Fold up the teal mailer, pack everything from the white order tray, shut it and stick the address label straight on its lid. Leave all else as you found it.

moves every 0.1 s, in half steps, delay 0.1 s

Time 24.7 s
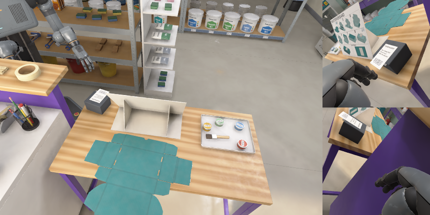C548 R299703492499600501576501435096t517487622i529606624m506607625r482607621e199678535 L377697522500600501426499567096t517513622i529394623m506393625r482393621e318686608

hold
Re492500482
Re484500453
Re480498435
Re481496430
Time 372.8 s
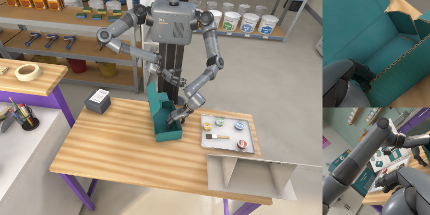C548 R544699509598512516517498401096t517487622i529607623m506607625r482607621e418653538 L532735435504600499599496515066t517495623i527412625m506412624r484412621e596680514

R511478521483480493500e491532532
R507484523483480497500e491532532
R504490521480480502500e491530532
R500496519480482507500e491530534
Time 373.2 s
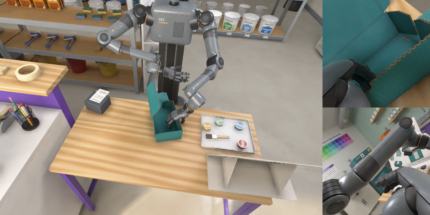C548 R546694515595511530532485406096t517487622i529606623m506607625r482607621e416659544 L532735435504600499599496515066t517495623i527412625m506412624r484412621e596679514

R497502517481486509500e493528535
R495508516479490511500e493528535
R491514511479492516500e494526538
R488518505479494520500e494524541 Lm500501501
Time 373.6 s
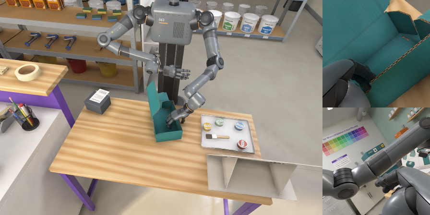C548 R545695519590523538543474414096t517487622i529606623m506607625r482607621e414666552 L532735435504600499599496515066t517495623i527412625m506412624r484412621e596680514

R486524501480500523500e494522541
R481528496479504524500e494522541
R477528488479508527500e495522544
R472528484479512527500e497518545
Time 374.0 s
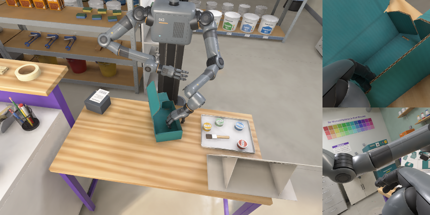C548 R542701520583544534549469419096t517487622i529606623m506607625r482607621e413671561 L532735435504600499599496515066t517495623i527412625m506412625r484412621e596680514

R467528481479516527500e497516545
R463528476478520529500e497516545
R461524472477524528500e499514546
R458518473476526525500e499512546
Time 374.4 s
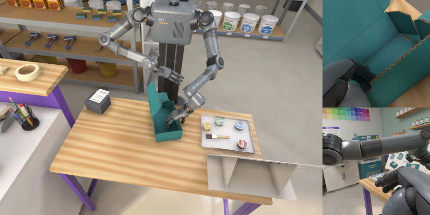C548 R535708515574565516547466418096t517487622i529606623m506607625r482607621e412674571 L532735435504600499599496515066t517495623i527412625m506412625r484412621e596680514

R455514474477528523500e500510544
R454508473475528522500e500508544
R452502474474528520500e501506542
R452500479475528518500e502504540
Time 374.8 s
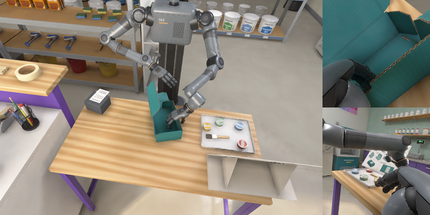C548 R524711508561578488536459416096t517487622i529606623m506607625r482607621e411676581 L532735435504600499599496515066t517495623i527412625m506412625r484412621e596680514

R453494481474528517500e501504538 Lm500500501
R455488485473526514500e501502538
R458486489472524512500e502500536
R463484492473522510500e503500534
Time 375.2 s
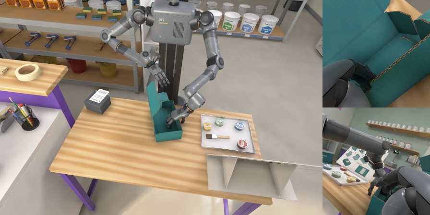C548 R514710503545580461524446419096t517487622i529606623m506607625r482607621e411676589 L532735435504600499599496515066t517495623i527412625m506412625r484412621e596680514

R467480497473518510500e502500532
R469478501474516508500e502498529
R473480503477514507500
R476480505478512506500
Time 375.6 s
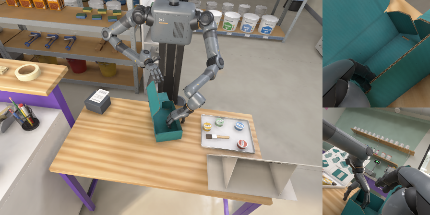C548 R505706502533572439517432429096t517487622i529606623m506607625r482607621e412676596 L532735435504600499599496515066t517495623i527412625m506412625r484412621e596680514

R480482507478510506500
R484484507481508505500e504498521
R489484507484506504500e505500519
R490486508486506504500e503498515
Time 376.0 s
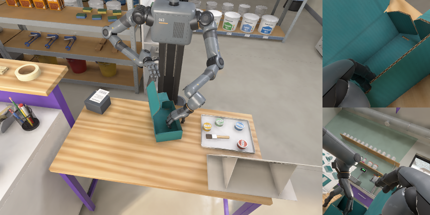C548 R501701503524562426515422439096t517487622i529606623m506607625r482607621e412675601 L532735435504600499599496515066t517495623i527412625m506412625r484412621e596680514

R493490508487504502500e500498512
R494492506490502501500e501498510
R496494502493502500500
R497496501
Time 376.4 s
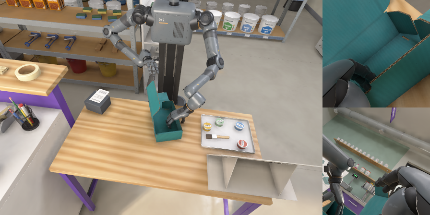C548 R499698505521555419515417447096t517487622i529606623m506607625r482607621e412674604 L532735435504600499599496515066t517495623i527412625m506412625r484412621e596680514

R500500500499500502500
hold
R501500498500500500500 Lm500501500
Lm500501500
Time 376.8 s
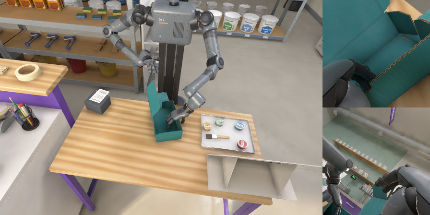C548 R498698505520554418515416448096t517487622i529606623m506607625r482607621e412674604 L532735435504600499599496515066t517495623i527412625m506412624r484412621e596680514

Lm500501500
R489516496496502500500t500505502i499495502m500494500r501494500 Lm500500501
R468542488486506496500t500510502i499489502m500489500r501488500
R454562484479508497500t500512501i499489501m500488500r501488500
R448568481479508497500t500511501i499489500m500488500r501488500
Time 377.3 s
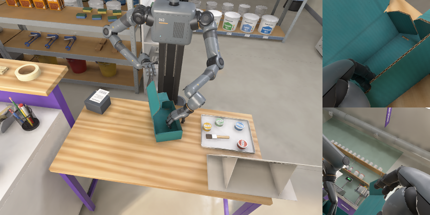C548 R494704504518547414512412454089t517493623i528598625m506599625r483598621e412674603 L533735435504600499599496515066t517495623i527412625m506412624r484412621e596680514

R448566481479510497500i499491499m500488500r501488500
R449564484479510497500t500504499i499490500m500494500r501495500
R450564482479508497500t500503498i500496500m500495500r500495500
R448564478479508497500t500506499i500497500m500497500
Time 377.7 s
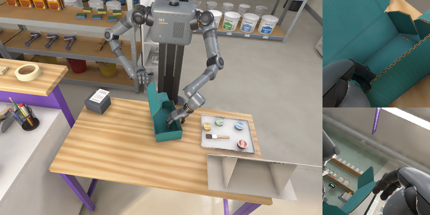C548 R482718500513531406507405470067t517503624i527586625m506587625r484587621e415679599 L533735435504600499599496515066t517495623i527413625m506412624r484412621e596680514

R460570481481510496500i500495500m500495500
R481578489485508498500t500501500i500498500m500498500
R495582497488506500500t500503500i500498500m500499500r500499500
R498582499488506500500t500501500i500502500m500501500
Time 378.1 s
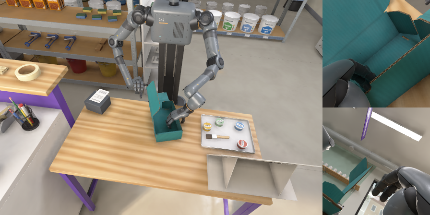C548 R475733497508517402503401484058t517508624i527583625m506583625r484585621e423689593 L532735435504600499599496515066t517495623i527413625m506412624r484412621e596680514

R498584499488506500500i500501500
R498586499491506499500
R503574499493504500500
R513552498496502500500
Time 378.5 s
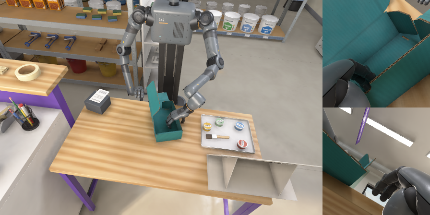C548 R475751497505507400502400493058t517509624i527584625m506584625r484584621e438700585 L532735435504600499599496515066t517495623i527413625m506412624r484412621e596680514

R521536501498502499500e548514459
R525528501498500499500e537504445
R545514499499496502500e532502458
R567504500501492503500
